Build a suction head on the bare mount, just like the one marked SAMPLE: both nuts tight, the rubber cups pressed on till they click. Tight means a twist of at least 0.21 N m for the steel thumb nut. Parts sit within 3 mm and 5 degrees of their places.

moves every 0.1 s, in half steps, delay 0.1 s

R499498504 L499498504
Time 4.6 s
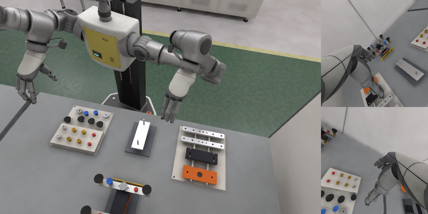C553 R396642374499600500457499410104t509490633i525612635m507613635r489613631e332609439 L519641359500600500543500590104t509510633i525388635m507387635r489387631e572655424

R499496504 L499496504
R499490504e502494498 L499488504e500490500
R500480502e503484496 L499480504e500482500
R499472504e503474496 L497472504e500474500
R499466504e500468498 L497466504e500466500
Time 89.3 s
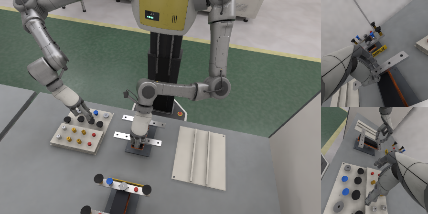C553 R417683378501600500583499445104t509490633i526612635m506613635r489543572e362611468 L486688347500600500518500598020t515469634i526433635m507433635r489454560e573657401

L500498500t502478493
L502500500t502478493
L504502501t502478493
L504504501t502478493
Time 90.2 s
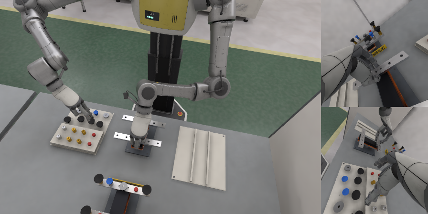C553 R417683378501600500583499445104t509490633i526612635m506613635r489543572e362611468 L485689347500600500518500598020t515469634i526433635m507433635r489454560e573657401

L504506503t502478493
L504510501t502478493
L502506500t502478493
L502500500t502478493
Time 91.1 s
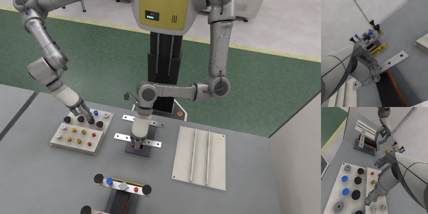C553 R417683378501600500583499445104t509490633i526612635m506613635r489543572e362611468 L486691347500600500518500598020t515469634i526433635m507433635r489454560e573658402

L501500504t502478493
Lt502478493
L500498502t502478493
Lt502478493
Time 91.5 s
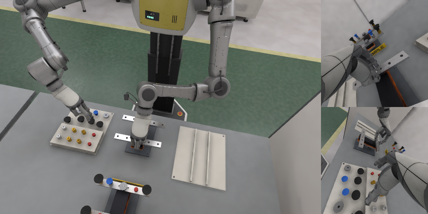C553 R418683378501600500583499445104t509490633i526612635m506613635r489543572e362611468 L486692347500600500518500598020t515469634i526433635m507433635r489454560e573658402

L502498500t502478493
L504500501t502478494
Lt502478494
Lt502478493
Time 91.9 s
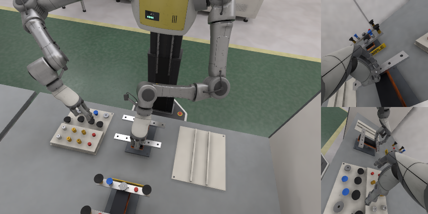C553 R417683378501600500583499445104t509490633i526612635m506613635r489543572e362611468 L485692347500600500518500598021t515470634i526433635m507433635r489454560e573658402

L502498502t502478493
Lt502478493
Lt502478493
L504502501t502478493
L504508501500498500500t502478493e501498496
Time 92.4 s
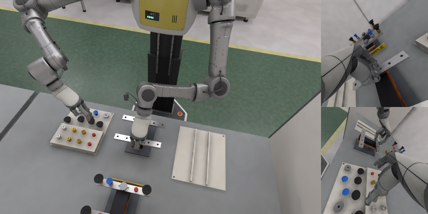C553 R417683378501600500583499445104t509490633i526612635m506613635r489543572e362611468 L485692347500600500518500598021t515470634i526433635m507433635r489454560e573658402

L504510501t502478493
Lt502478493
Lt502478493
Lt502478493
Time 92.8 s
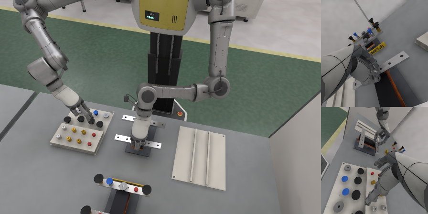C553 R417683378501600500583499445104t509490633i526612635m506613635r489543572e362611468 L486694347500600500517500599020t515470634i526433635m507433635r489454560e573658402

Lt502478493
R507490505500504502500t501505501i500496501m500496500 L504500503t501488497i499505499m499506498
R518476513500508500500t501509501i500493501m500493500 Lt500499500i500500501m500501500
R535490524500516500500t502511500i500490500m500490500 L508482501500504500500t500501500i500499500m500499500
R551524533500524502500t502510500i500490500m500490500 L518454503500508500500
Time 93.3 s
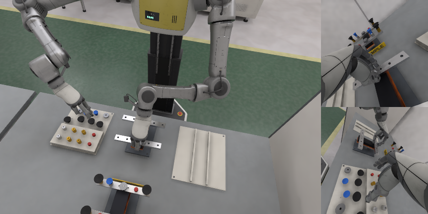C553 R420680380500600499581499441094t510497634i526606636m506607635r489543572e361610469 L486694347500600500518500598023t515471634i526432636m507432636r489454560e574658402

R564548539500530500500t502509500i500491499m500490500 L538446504500516500500t500501499i500499499m500499499
R568552542498532500500t502510500i500491500m500490500 L562464502500528500500t499503500i500495500m500495500r500502504
R566554543498530500500t502510500i500490500m500489500 L577480503500536500500t499506500i500492500m500492500r500503507e600472495
R560558540498528500500t502511500i500489500m500489500 L583484502500536500500t499506500i500491500m500491500r500503507e606464497
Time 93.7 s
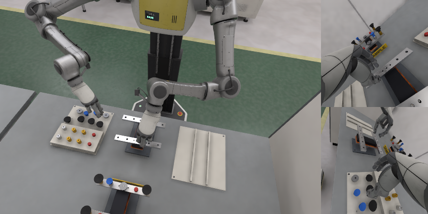C553 R433690388500600500566500425068t512510634i526593636m506594635r489543572e365623476 L495685348500600500533500594028t515473634i526429636m507429635r489455563e584655400

R546558530498522500500t502510500i500489500m500489500 L583486502502536500500r500501506
R522554514t500499500i500499500m500499500 L583488504502538500500t500501500r500500504
R507538505500502502500t500507499i499496499m500496499r500500498 L582490506502538500500
R502518502t500499500i500498500m500498500r500500499 L583488504502538500500
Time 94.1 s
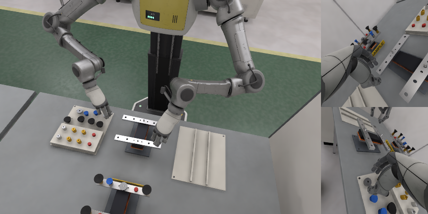C553 R440702393500600499556499417051t513517634i526584636m506585635r489543572e373640483 L513682348501600500558500581040t514477634i526421635m507421635r489457570e607647402

Rt501503500i500495500m500495500 L583486504500538502500r500500501
Rt500503500i500499500m500499500 L583484504500536502500
Rt501516498i499493499m500493499r500500498 L583486504502536500500
Rt500501500i500499500m500498500r500500501 L583488504502538500500
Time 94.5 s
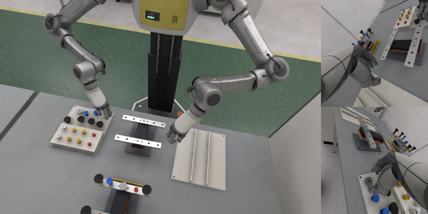C553 R440704393500600499556499417042t514522634i525580635m506581635r489543571e374641484 L531680349500600499579500562040t514477634i526421635m507421635r489457571e627634405

Rt500503500i500497500m500497500r501500500 L581488503502538500500
Rt499493501i501503501m500502501r500500501 L579488503502538500500
L579488501502536500500
Ri500502500 L581488501502536500500
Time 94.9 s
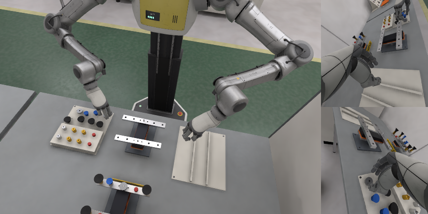C553 R440704393500600499556499417037t514524634i526578636m506578635r489543571e374641484 L548678350501600500593500536040t514477634i526421635m507421635r489457571e641616409

L566502503502530500500
L540528501500518500500
L518536501500508500500
L506518501
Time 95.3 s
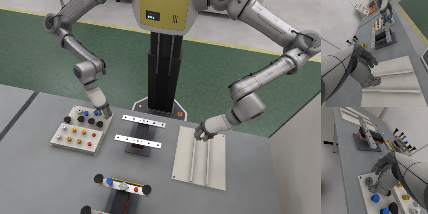C553 R440704393500600499556499417041t514522634i525579635m506579636r489543571e374641484 L560681350500600499598500519040t514477634i526421635m507421635r489457571e646606411

hold
L500498502
hold
R500508502
R500524502
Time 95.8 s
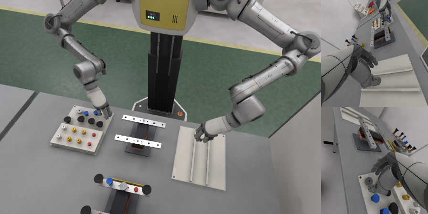C553 R440704393500600499556499417041t514522634i525579635m506579636r489543571e374641484 L560683350500600500598500518040t514477634i526421635m507421635r489457571e646607411

R498530502
R497524504
R499516504
R499508504
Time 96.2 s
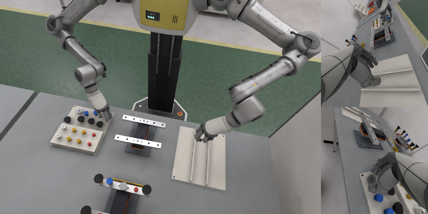C553 R440709393500600499556500417041t514522634i525579635m506579636r489543571e376644484 L560683350500600500598500519040t514477634i526421635m507421635r489457571e646607411

R497504504
hold
R500500502
hold
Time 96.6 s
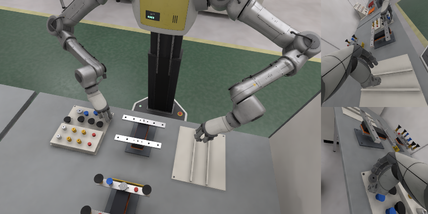C553 R439711393500600499556500417041t514522634i525579635m506579636r489543571e376644485 L560683350500600500598500519040t514477634i526421635m507421635r489457571e646607411

hold
Rt500502500i500499500m500498500
Rt501505500i500495500m500495500
Rt501505500m500495500
Rt501504500i500495500m500495500
Rt501504500i500495500m500495500
Ri500495500m500495500
